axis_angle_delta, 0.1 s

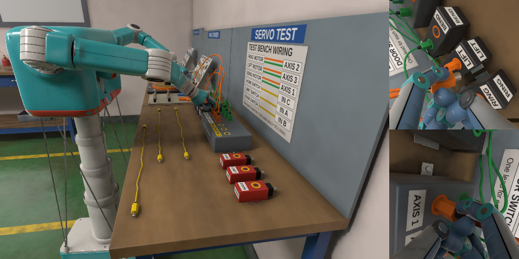R 571 108 922, 71 27 -65, 68 -50 54, 0, tips 0 25 78, 12 0 124, 0 13 124, 15 0 92. L 472 354 982, 56 -44 -71, -82 -19 -53, 0, tips 0 -26 79, 17 0 126, 0 -19 126, 15 0 92. Base. Camera 426 -950 1256, 5 92 -39, 100 -5 0

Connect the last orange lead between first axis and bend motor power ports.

right position: -0.1 -0.1 -0.3; rotation: -0.60 0.80 -0.03 0.6; thumb: 0.0 -0.2 0.6; index: -0.4 0.0 -0.3; middle: 0.0 -0.4 -0.3; ring: 0.5 0.0 -1.1
left position: 0.1 0.0 0.0; thumb: 0.0 0.2 0.6; index: -1.4 0.0 -0.6; middle: 0.0 1.4 -0.6; ring: 0.3 0.0 -0.8
base: 0.0 0.0 0.0
